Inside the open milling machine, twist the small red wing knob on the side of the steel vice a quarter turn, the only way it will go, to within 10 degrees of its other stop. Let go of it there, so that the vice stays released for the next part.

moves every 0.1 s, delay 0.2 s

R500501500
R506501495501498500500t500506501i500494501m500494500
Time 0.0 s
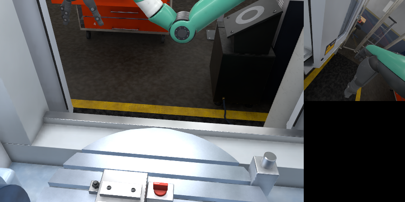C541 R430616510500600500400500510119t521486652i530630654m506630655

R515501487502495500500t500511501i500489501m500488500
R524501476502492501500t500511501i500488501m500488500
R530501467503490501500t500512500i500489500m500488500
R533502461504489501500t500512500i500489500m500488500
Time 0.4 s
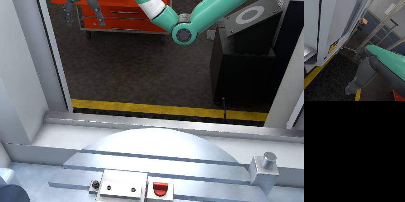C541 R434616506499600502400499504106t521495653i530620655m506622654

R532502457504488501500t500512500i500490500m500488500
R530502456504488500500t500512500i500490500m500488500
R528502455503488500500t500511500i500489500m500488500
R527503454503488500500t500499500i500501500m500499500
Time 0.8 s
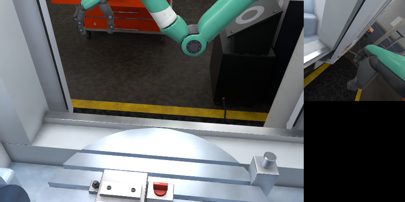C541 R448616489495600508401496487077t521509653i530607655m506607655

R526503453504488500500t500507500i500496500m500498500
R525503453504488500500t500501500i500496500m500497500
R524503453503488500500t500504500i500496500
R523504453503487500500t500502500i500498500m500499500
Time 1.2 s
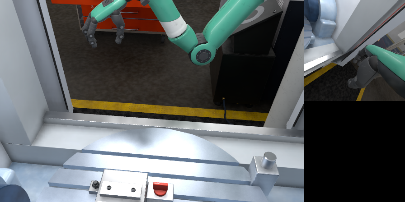C541 R460617468492599513405496469064t521516653i530601655m506601655

R522504452503488500500t501513499i500492499m500496499
R522504452504488501500t500501500i500498500m500499500
R521504452504488501500t500504499i500496499m500497499
R520504452503488501500t499495500i500503500m500501500
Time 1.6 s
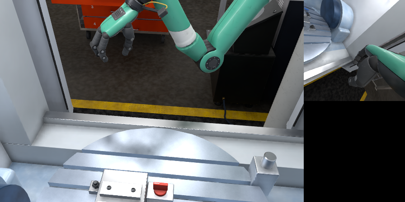C541 R470618447488598517412498452050t522524653i530594655m506596654

R520505452503488500500
R520505452503488500500
R519505451503488501500
R519505451503488501500
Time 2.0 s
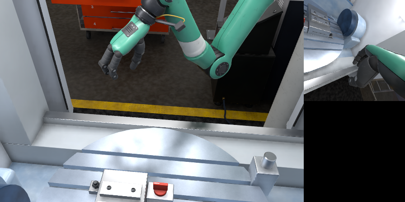C541 R477619429484597520421500438054t521521653i530595654m506596654

R518506452503488501500
R518506452503487501500
R518507451503487501500
R517507451503488501500
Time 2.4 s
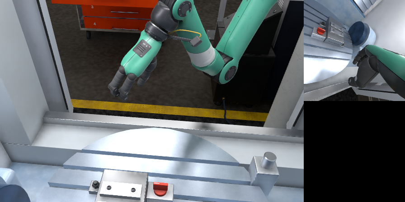C541 R486621404478595523436503423055t521520653i530596655m506596654

R516507452503488501500
R516508452503488501500
R516509451503488502500
R515510451503488502500
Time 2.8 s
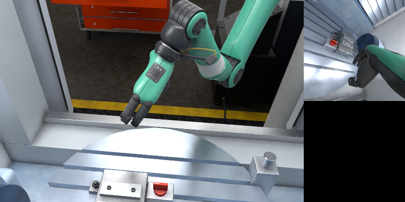C541 R494624382472593524451508413055t521520653i530596655m506596654

R515511452502488501500
R515513452502488501500
R514513452503488501500
R511513459503489501500
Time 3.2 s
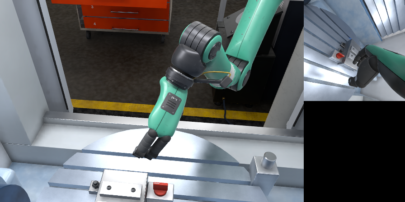C541 R501628361465591524468512406055t521520653i530596655m506596654

R508511469501491501500
R504508482
R501504494499498500500
hold
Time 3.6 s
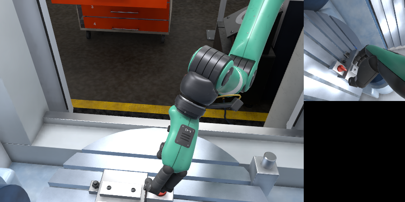C541 R505633344461589523481516403055t521520653i530596655m506596654

R499501501
hold
hold
hold
R499502500
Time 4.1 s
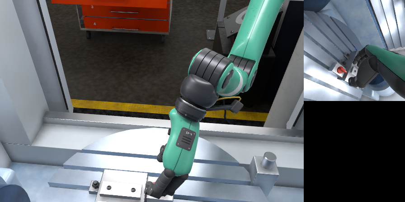C541 R505633343460589522482516403055t521520653i530596655m506596654

hold
R500502500
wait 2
R503508501t500504500i500497500m500497500
R507516502t500509500i500491500m500492500
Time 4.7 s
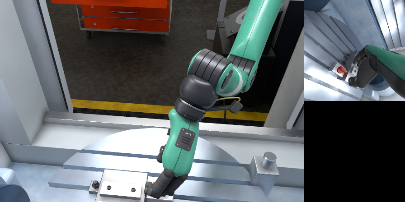C541 R505634343461589522482516403055t521520653i530596655m506596654

R507521502t500512500i500488500m500489500
R505522501t500511500i500488500m500489500
R504522501t500501500i500499500m500500501
R502518500t501509498i500494498m500497499
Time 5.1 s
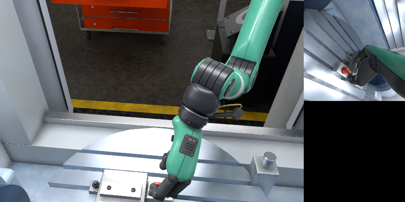C541 R507640344461589522482516403036t521530653i530586655m506587654

R501514501t500502500i500497500m500496500
R500510500m500495500
Ri500501501m500500501
R500502500t501511498i500494498m500497499
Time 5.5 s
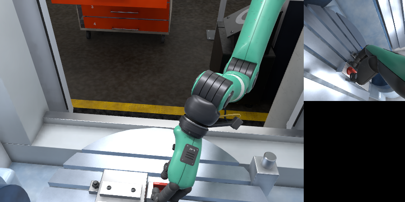C541 R508647344461589522482516403025t522536652i530580654m506582654

Rt500501500i501500500m500499500
Rt500503499i500497499m500498499
Rt499498501i500501501m500499500
Rt500501501i500497501m500496501
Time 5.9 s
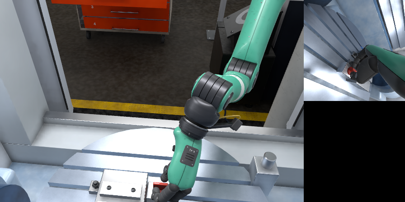C541 R508648344461589522482516403018t522541652i530577653m506580654

Rt500501501i500498501
Rt500504500i500495500m500496500
Rt500504500i500494500m500494500
Rt500504500m500494500
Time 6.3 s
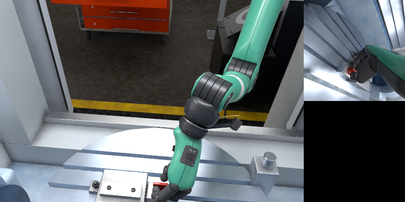C541 R508648344461589522482516403016t522540653i530576655m506577655

Rt500504500i500495500m500495500
Rt500504500i500499499m500499499
Rt500504500
Rt500507498i500493498m500495498
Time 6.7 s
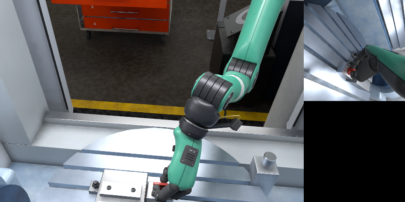C541 R508648344461589522482516403007t522544653i530571655m506572655

Rt501515494i499486496m500492497
Rt502522491i499482494m500490496
R500501501500499500500i499483493
R500501502500494500500t503523491m501491496
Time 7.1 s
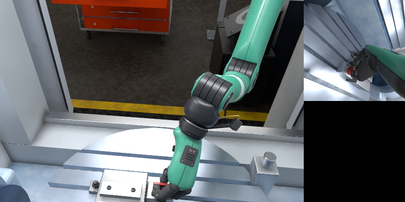C541 R508648344461589522482516403004t522546653i530569655m506570654

R500501502500489500500
R501501503501485500500
R501501504501482500500
R501501504500481500500
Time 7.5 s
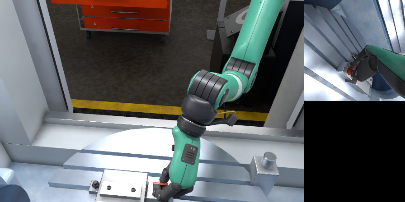C541 R508648344458589516494515401003t522546653i530570655m506569654

R500501504500481500500
R500501504501480500500
R500501504501480500500
R499501504501481500500
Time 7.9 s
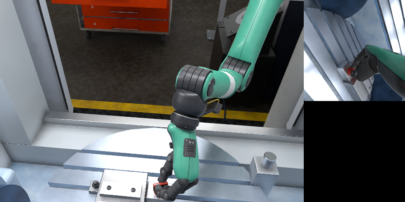C541 R508648345455589504522515404003t522547653i530570655m506569654

R499501504501481500500
R499501504500481500500
R499501504500481499500
R498501503501480500500
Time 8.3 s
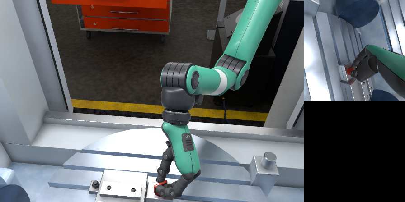C541 R508648346455589490549516415002t522547653i530570655m506569654

R498501503501480500500
R498501503501481500500
R498501503501481500500
R498501503500481500500
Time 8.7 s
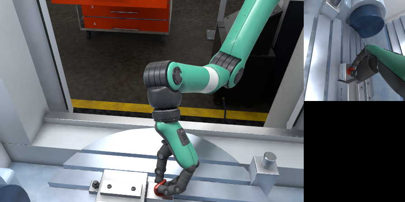C541 R508648346461589478573515433002t522547653i530570655m506569654

R497501503500481500500
R497501503501481500500
R497501502501481500500t501522491i499482493m500493497
R497501502501481500500
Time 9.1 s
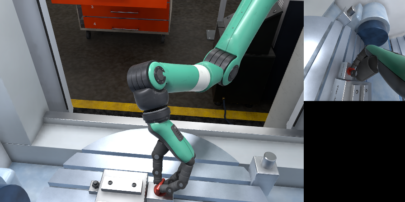C541 R507648347469589467589515457002t522547653i530570655m506569654

R497500502500481501500
R497500501500484501500
R498500501500488500500
R498500500500493500500
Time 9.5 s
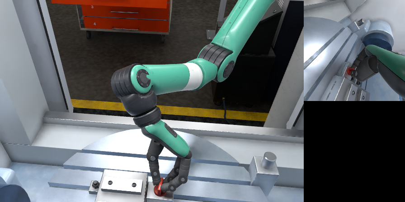C541 R507648347479589460598515484002t522547652i528570655m505568654

R499500500
hold
hold
Rt500511497i501490497m500497499
R500499500t499500500i500499500m500499500
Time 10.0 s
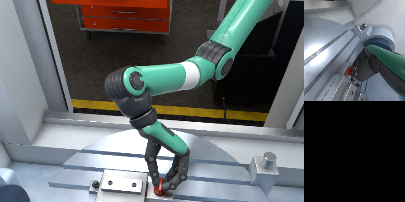C541 R507648347483589458599515493002t522547652i528570655m505568654

R500498500t500499500i500501500m500501500
R499497500t500499499i499501499m500502499
R500493500499501501500t500499499i499502499m500502499
R501489501497503502500t500498500i500502500m500503500
R502482503495505503500t500491501i500509500m500509501
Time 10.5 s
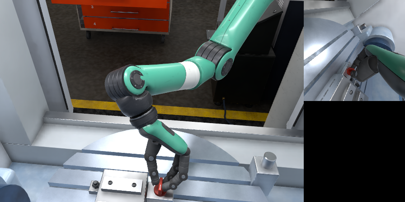C541 R506647347483589458599515493006t522544653i529572655m505570655

R504476505494506503500t500486501i501513500m500514500
R508470509492508504500t500483501i501515500m501514500
R511468515490509505500t500489500m501511500
R516471522489509505500
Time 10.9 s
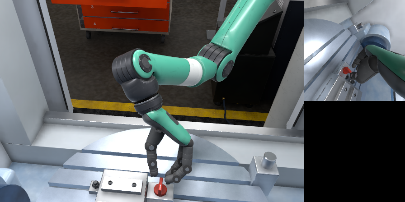C541 R507638348476585454597519484023t522537653i529581655m505579655

R519477526490509504500m500503500
R517486524492507503500
R513494518494505503500
R507499510
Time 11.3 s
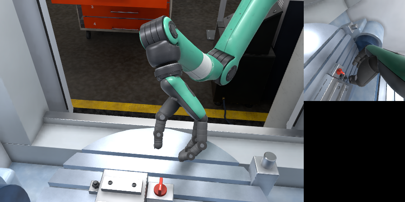C541 R513624357462575445592522467043t522526653i529590655m506590655

hold
hold
hold
hold
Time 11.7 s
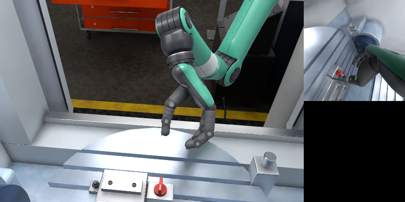C541 R517622362458571443590523462044t522526653i529590655m506590654

hold
hold
hold
hold
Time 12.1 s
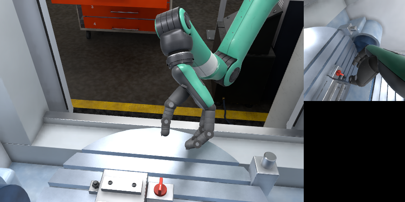C541 R517622362458571443590523462044t522526653i529590655m506590654

hold
hold
hold
hold
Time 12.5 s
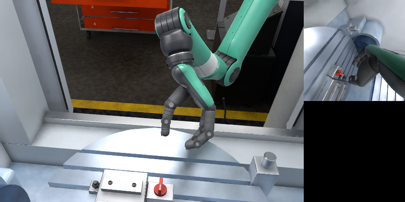C541 R517622362458571443590523462044t522526653i529590655m506590654

done
